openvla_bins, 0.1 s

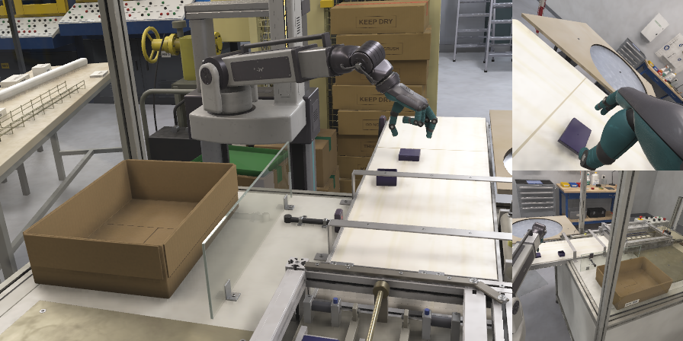R 409 -102 1556, 7 93 36, 95 5 -32, 72, tips 15 4 122, 24 91 123, 6 91 123, -9 31 78, -18 32 70. Camera 574, -7 -93 -36

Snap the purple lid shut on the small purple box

128 128 128 128 128 129 197 128 128 128 128 128 128 128 128 128 128 128 128 128 128 128
